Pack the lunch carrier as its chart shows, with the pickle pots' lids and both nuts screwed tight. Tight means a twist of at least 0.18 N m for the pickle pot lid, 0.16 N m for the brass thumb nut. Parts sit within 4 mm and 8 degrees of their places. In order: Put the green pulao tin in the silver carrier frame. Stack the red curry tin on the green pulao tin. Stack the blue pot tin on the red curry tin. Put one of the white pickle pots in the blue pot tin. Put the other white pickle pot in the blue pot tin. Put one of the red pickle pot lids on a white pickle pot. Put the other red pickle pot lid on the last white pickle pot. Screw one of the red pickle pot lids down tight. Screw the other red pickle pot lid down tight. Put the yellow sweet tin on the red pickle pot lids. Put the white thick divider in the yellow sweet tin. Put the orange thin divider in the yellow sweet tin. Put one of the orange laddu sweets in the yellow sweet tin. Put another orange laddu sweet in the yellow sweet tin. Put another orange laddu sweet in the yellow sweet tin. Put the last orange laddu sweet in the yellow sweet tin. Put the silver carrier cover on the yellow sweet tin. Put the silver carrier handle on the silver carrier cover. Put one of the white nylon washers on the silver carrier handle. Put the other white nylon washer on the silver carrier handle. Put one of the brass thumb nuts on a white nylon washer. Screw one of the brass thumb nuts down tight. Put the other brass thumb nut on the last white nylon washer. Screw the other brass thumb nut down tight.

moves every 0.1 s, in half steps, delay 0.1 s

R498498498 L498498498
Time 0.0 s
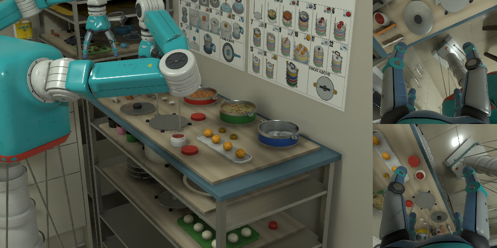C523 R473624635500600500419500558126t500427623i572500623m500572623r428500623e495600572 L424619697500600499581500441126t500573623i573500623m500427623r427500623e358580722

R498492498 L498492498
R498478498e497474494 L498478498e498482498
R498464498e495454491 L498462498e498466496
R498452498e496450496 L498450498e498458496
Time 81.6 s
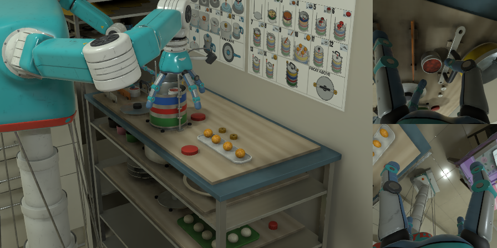C523 R492613563500600500422500437126t500417617i583500617m500583617r417500617e463570496 L445672761527596498507500600054t500533623i596500609m500466623r404500608e372577766

L500526500
L498516500
hold
hold
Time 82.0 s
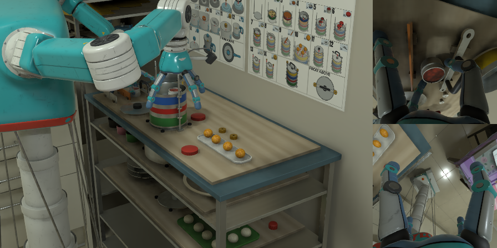C523 R492613563500600500422500437126t500417617i583500617m500583617r417500617e463570496 L445676761527596498507500600054t500533623i596500609m500466623r404500608e374579766

hold
Lt500492500m500508500
Lt500498500m500503500
Lt500495499i499500501m500509498r503500502
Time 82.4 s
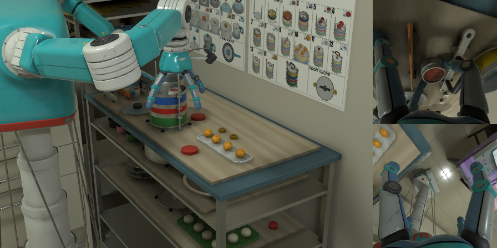C523 R492613563500600500422500437126t500417617i583500617m500583617r417500617e463570496 L445676761527596498507500600046t500529623i596500609m500470623r404500608e374579766

Lt500495500i500500499m500505500r501500500
Lt500496500r499500500
Lt500500501m500501500
Lt500497498i501500499m500507497r500500501
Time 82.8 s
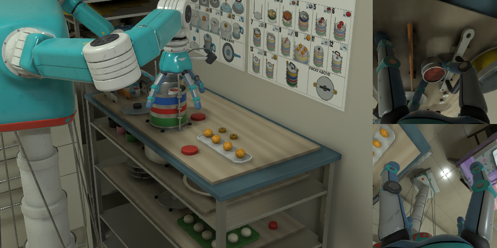C523 R492613563500600500422500437126t500417617i583500617m500583617r417500617e463570496 L445676761527596498507500600043t500528623i593500611m500472624r404500608e374579766

Lt500496498i499500500m500508497r503500503
L498488500t500493498i499500501m500510497r505500504
L498470500i498500501m500508498r505500504
L500456500i499500500m500508498r505500504
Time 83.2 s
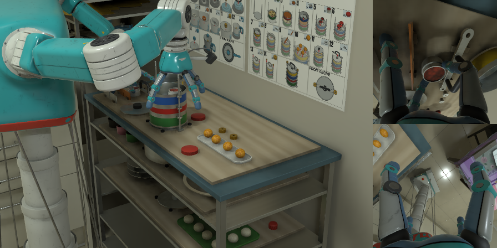C523 R492613563500600500422500437126t500417617i583500617m500583617r417500617e463570496 L445674761527596498507500600040t500527623i591500613m500474622r408500612e373578766

L500456500t500493498i499500501m500510497r505500504
L498468500t500492497i494500504m500512496r505500504
L498484500t500491497m500513496r506500504
hold
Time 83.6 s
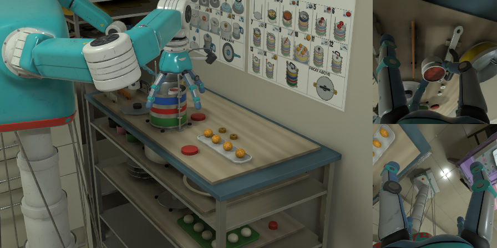C523 R492613563500600500422500437126t500417617i583500617m500583617r417500617e463570496 L445668761527596498507500600039t500527623i586500616m500474623r413500616e371574766

L500496500i495500503m500513495r504500503
Lt500490497i495500503r504500503
L498484500t500495499m500507498r503500502
L498462500t500496499i498500501m500506499r498500498
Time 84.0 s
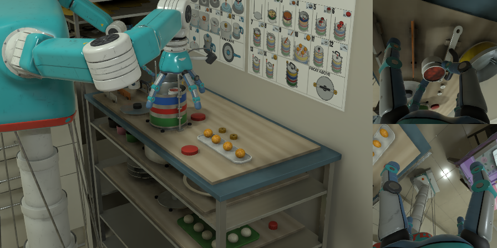C523 R492613563500600500422500437126t500417617i583500617m500583617r417500617e463570496 L445667761527596498507500600039t500527623i581500619m500474623r417500619e370574766

L501446494i500500499r495500496
L506442482500498500500t500495498i502500498m500506498r493500495
L511436469500496500500i503500498r493500495
L516428453502494500500
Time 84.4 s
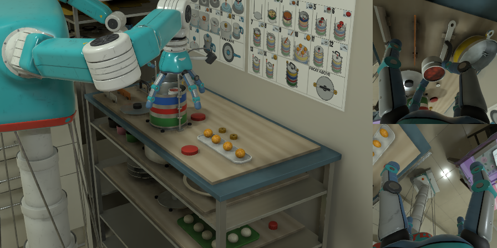C523 R492613563500600500422500437126t500417617i583500617m500583617r417500617e463570496 L446655757527596499506500600040t500527623i581500619m500474623r417500619e368569765

L522420442502492500500
L522418436502492500500
L522418434502494500500i501500500m500508497r495500496
L524416434502494500500t500494498i499500500m500509497r496500497
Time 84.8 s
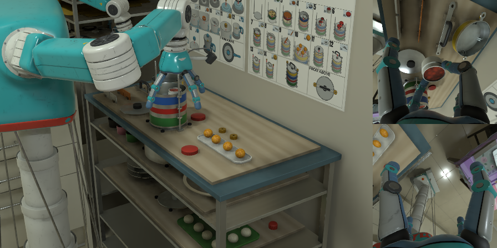C523 R492613563500600500422500437126t500417617i583500617m500583617r417500617e463570496 L451637744527596502500497600039t500527623i583500618m500474623r416500618e370566764

L524418434502492502500t500493498i497500502m500510497r497500498
L525424430502492500500t500492497i495500502m500511496r498500499e553488495
L527436422502492500500t500491497i495500503m500513496r499500499
L532454413500492500500i495500502m500514495
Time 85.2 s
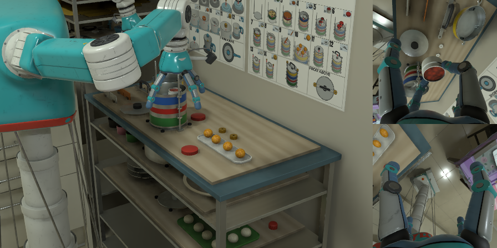C523 R492613563500600500422500437126t500417617i583500617m500583617r417500617e463570496 L457621728526596506494495600039t500526623i580500620m500474623r414500617e382564764

L535476407498490500500t500491497i496500502r501500500
L535490403496490500500t500490497r503500502
L535498401496490498500t500493498m500510497r505500503
L535500401496490498500t500496499i502500499m500506498r504500502e600510459
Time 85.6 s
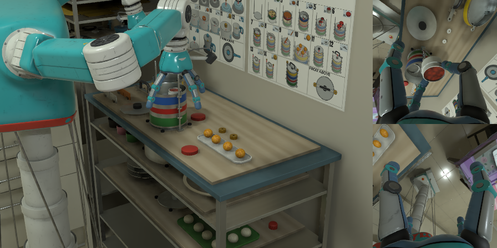C523 R492613563500600500422500437126t500417617i583500617m500583617r417500617e463570496 L465619707526596506486497599039t500526623i576500621m500474623r417500618e403567759

L533500403496490500500i505500498r500500499e599504447
L533500403498490500500i506500497r498500499
L530500414498490498500t500495498i505500497m500507498
L522502434e562548456
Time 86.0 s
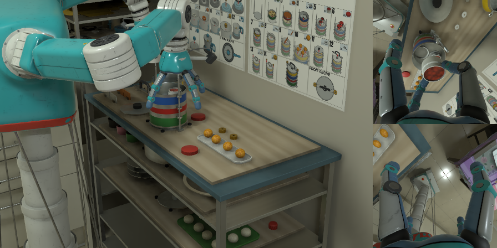C523 R492613562500600500422500437126t500417617i583500617m500583617r417500617e463570496 L472620686526596507479499598039t500527623i581500619m500474623r417500618e424568747

Re500500500 L512514459498496500500i503500499r499500499e543588470
L506536482i502500499r498500498e522584482
L503556494e505568492
L498574498r500500499e494564501
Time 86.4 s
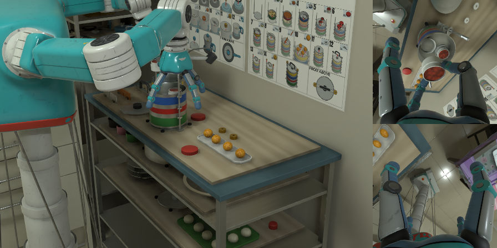C523 R492613563500600500422500437126t500417617i583500617m500583617r417500617e463570496 L474628681525596506477500597039t500527623i583500618m500474623r415500617e429585742

L496574500e492556499
L498556502
L498534500
hold
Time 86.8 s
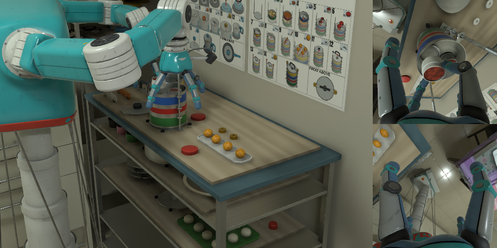C523 R492613563500600500422500437126t500417617i583500617m500583617r417500617e463570496 L474641681526596506477500597039t500527623i583500618m500474623r416500617e428594742

L498500500
hold
hold
hold
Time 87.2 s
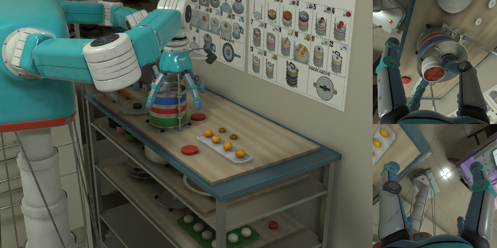C523 R492613563500600500422500437126t500417617i583500617m500583617r417500617e463570496 L474642681526596506477500597039t500527623i583500618m500474623r416500617e428595742

L500510500
L502524502500500498500
L502532502
L500532502
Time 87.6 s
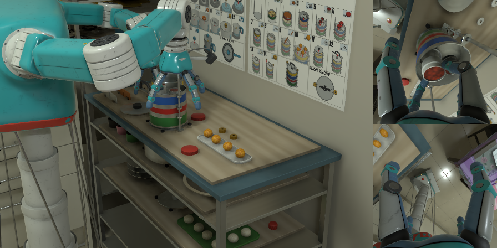C523 R492613563500600500422500437126t500417617i583500617m500583617r417500617e463570496 L475647681526596506477500597039t500527623i583500618m500474623r416500617e427598742

L500526500
L498518500
L498514500
L498510500
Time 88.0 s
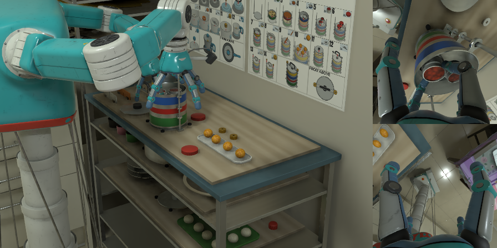C523 R492613563500600500422500437126t500417617i583500617m500583617r417500617e463570496 L475652681527596506477500597039t500527623i583500618m500474623r416500617e426601742

L498506498m500508497
Lt500494498i499500501m500509497r500500501
Lt500493498i497500502m500510497r501500501
Lt500491497i495500503m500511496r503500502
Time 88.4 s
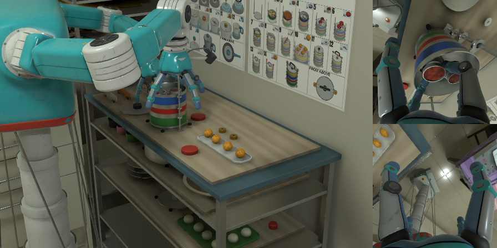C523 R492613563500600500422500437126t500417617i583500617m500583617r417500617e463570496 L475652681527596506476501597039t500527623i583500618m500475623r416500617e426601742

Lt500490497i495500503m500513495r506500503
L498502500502498502500i496500502
L500498498502494502500i497500502r505500502
L500496498502494502500r504500502
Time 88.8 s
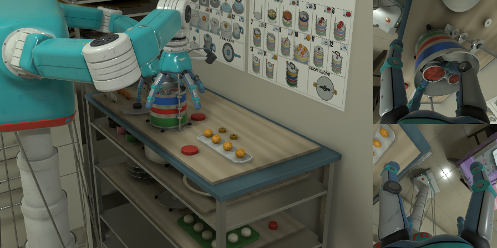C523 R492613563500600500422500437126t500417617i583500617m500583617r417500617e463570496 L475652681526596506474500597038t500527623i578500621m500475623r421500620e427601742

L500494498502494502500e503518490
L500494498500492502500e499532488
L500494498500492500500t500490496i501500499e495536489
L500496498500492500500e495534487
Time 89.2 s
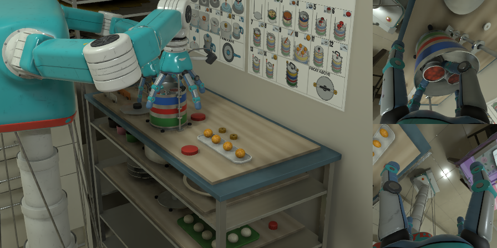C523 R492613563500600500422500437126t500417617i583500617m500583617r417500617e463570497 L475651681525597508469500595038t500527623i577500622m500475623r424500621e426607739

L498496500500490502500t500493498i501500499m500509497e495532487
L498496500500490502500t500496498m500506498r498500499e495532487
L498498500500492500500i503500498r495500498e495532486
L500496500500492500500t500495498i504500498r494500497e495530486
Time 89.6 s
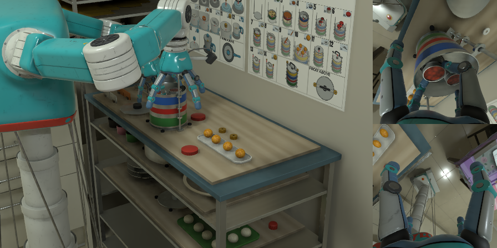C523 R492613563500600500422500437126t500417617i583500617m500583617r417500617e463570496 L475652681523597509463500593039t500527623i578500621m500474623r423500621e425614736

L500496500500492502500i505500497r494500497e498528484
L498498500500490502500t500494498i503500498m500508497r497500498e498528484
L498498498500490500500t500493498i501500500m500509497r499500500e496528484
L498496500500492500500t500492497i497500502m500511496r503500502e496524484
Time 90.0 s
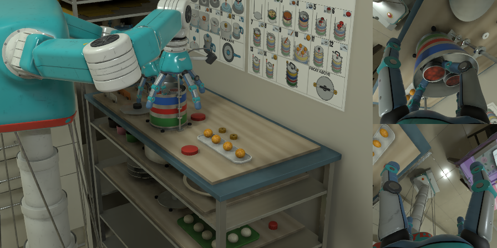C523 R492613563500600500422500437126t500417617i583500617m500583617r417500617e463570497 L475652681521597510456500590039t500527623i582500618m500474623r418500618e424620733

L498496500500492500500t500491497i495500503m500512496r505500503e496522484
L498502500500494500500t500490497i496500502m500513495e497516490
L500506498i497500501m500514495e499510494
Lt500492498i498500501m500512496r502500501
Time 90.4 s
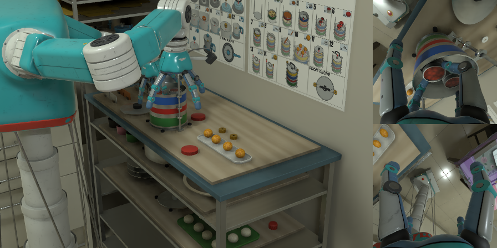C523 R492613563500600500422500437126t500417617i583500617m500583617r417500617e463570497 L475653681520597511453500588038t500526623i578500621m500475623r422500621e424624731

L498498500t500495499m500508498
Lt500493497m500508497r500500499
Lt500495498i502500499m500505498r498500499
Lt500494498i504500498m500506498r496500498
Li505500497r495500497
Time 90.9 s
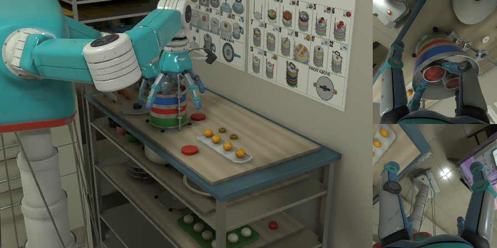C523 R492613563500600500422500437126t500417617i583500617m500583617r417500617e463570496 L475653681521597511453500588039t500527623i578500621m500474623r422500621e423624731

Lm500508498
Lt500493498i501500499m500509497r499500499
Lt500494498i499500500m500507498r501500501
Lt500498499i499500501m500502499r501500501
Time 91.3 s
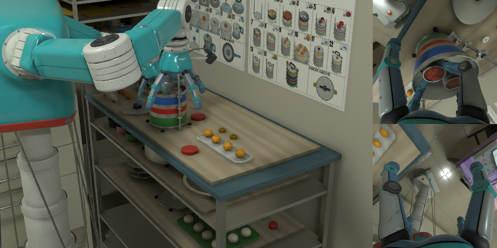C523 R492613563500600500422500437126t500417617i583500617m500583617r417500617e463570496 L475653681521597511453500588039t500527623i581500619m500474623r419500619e423624731

L498496500t500501500m500499500
Lt500502500m500498500
L500494500t500504500m500497500
Lt500505500m500496500
L498490498i507500495m500494500r492500495
L498476498t500503500i510500493r489500493
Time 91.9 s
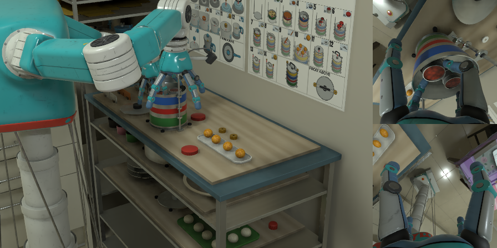C523 R492613563500600500422500437126t500417617i583500617m500583617r417500617e463570496 L475652681520597511453500588048t500532623i581500620m500471623r419500619e424623731

L500460500500502502500i511500493r489500493
L500450502499510506500i509500494r491500493
L504444502499518510500i507500495r494500495
L506432505499530516500e528446507
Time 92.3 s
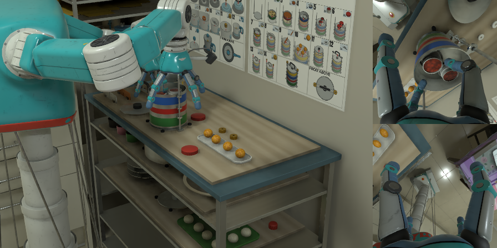C523 R492613563500600500422500437126t500417617i583500617m500583617r417500617e463570497 L475644681518598510457499590054t500534623i593500612m500467623r408500612e428618730

L508418505496542520500r497500498e533422513
L508414505494546520500i502500498e531408517
L508416505494544518500i501500499e525406516
L506432505495534514500e517420510
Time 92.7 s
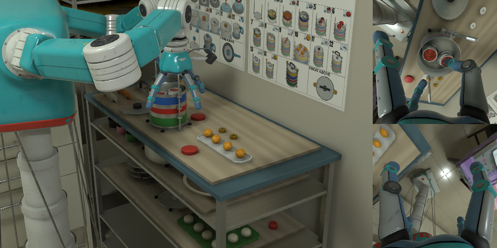C523 R492613563500600500422500437126t500417617i583500617m500583617r417500617e463570497 L477627682506600503487498599054t500534623i595500609m500466623r404500608e434599734

L504452502495524510500i502500498e507442509
L500474502497512506500i502500498e504468504
hold
hold
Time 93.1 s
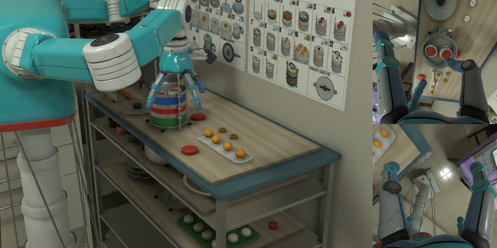C523 R492613563500600500422500437126t500417617i583500617m500583617r417500617e463570497 L478619683500600500503500600054t500534623i595500610m500466623r404500609e435591735

L500496498
hold
Le497476508
Le492452517
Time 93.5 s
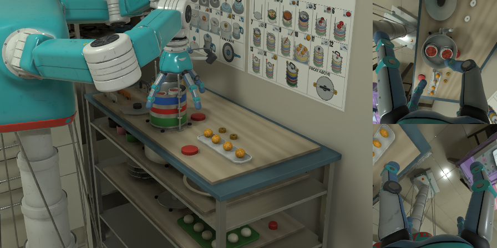C523 R492613563500600500422500437126t500417617i583500617m500583617r417500617e463570496 L478619682500600500502500600054t500534623i595500610m500466623r404500609e435589735

Le493444515
Le491444515
Re500502500 Le491444511
Le491452507
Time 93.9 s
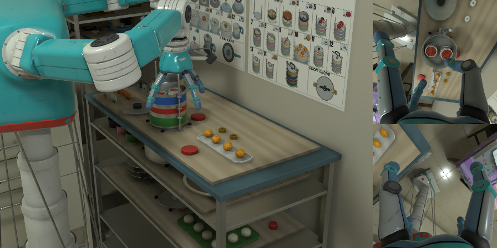C523 R492613563500600500422500437126t500417617i583500617m500583617r417500617e463570497 L478619682500600500502500600054t500534623i595500610m500466623r404500609e433577738

hold
hold
hold
L509498507498520500500t500502500m500498500
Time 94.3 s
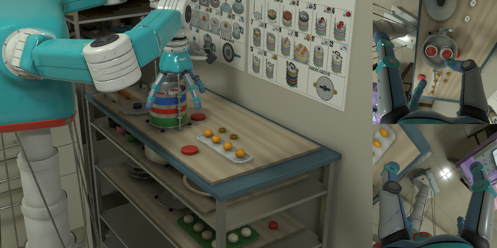C523 R492613563500600500422500437126t500417617i583500617m500583617r417500617e463570497 L478619682500600500502500600054t500534623i595500610m500466623r404500609e433574739

L523498512496544500500
L537498517494566499500
L546500522492584499500
L550500525492594499500
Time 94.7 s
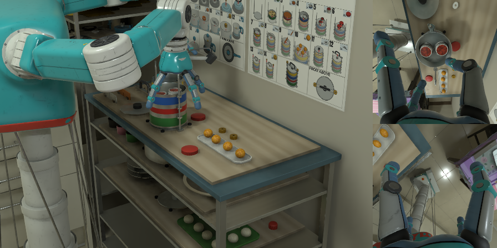C523 R492613563500600500422500437126t500417617i583500617m500583617r417500617e463570497 L486620686499600496548504588058t500536623i595500610m500465623r404500609e434576738

L550500525490596497500
L552500525490598495500
L552502525489596493500
L552500525489596491500
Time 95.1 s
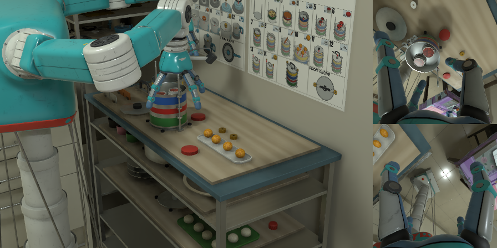C523 R492613563500600500422500437126t500417617i583500617m500583617r417500617e463570496 L498621691496599489594507534058t500536623i595500610m500465623r404500609e437578733

L548502523489592489500
L539504518491576489500
L529512515493558491500
L515534507496532496500
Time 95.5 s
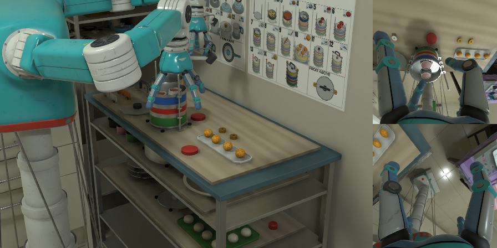C523 R492613563500600500422500437126t500417617i583500617m500583617r417500617e463570497 L507623695495599484597501476058t500536623i595500610m500465623r404500609e441579728

L504560502500512498500
L500578500
L498586500
L498590500
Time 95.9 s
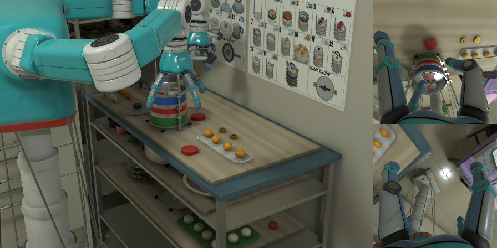C523 R492613563500600500422500437126t500417617i583500617m500583617r417500617e463570497 L508640696495599484596500471058t500536623i595500610m500465623r404500609e441587727

L498590500
L498588500
L498586500
L498570500
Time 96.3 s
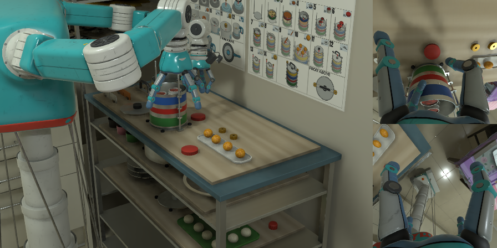C523 R492613563500600500422500437126t500417617i583500617m500583617r417500617e463570497 L508660696495599484596500471058t500536623i595500610m500465623r404500609e441598724

L500548500
L498522500
L498504500
hold
